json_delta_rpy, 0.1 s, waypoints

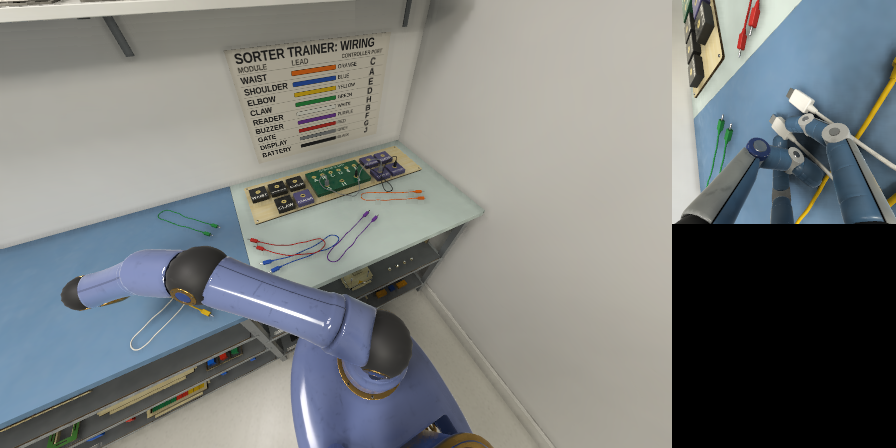R 506 355 17, 36 -61 -71, -36 61 -71, 22, tips 0 28 101, 13 2 145, -14 3 145. Base. Camera 9 118 654, 57 -28 -77, -44 -90 0

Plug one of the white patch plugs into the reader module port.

{"arm": {"position": {"x": 0.1, "y": -0.3, "z": 0.2}, "grip": 0.05, "thumb": {"thumb_x": 0.0, "thumb_y": 0.3, "thumb_z": 0.6}, "index": {"index_x": -13.0, "index_y": -1.0, "index_z": -6.0}, "middle": {"middle_x": 14.0, "middle_y": -1.0, "middle_z": -6.0}}, "base": {"forward": 0.0, "left": 0.7, "turn_left": 0.0}}
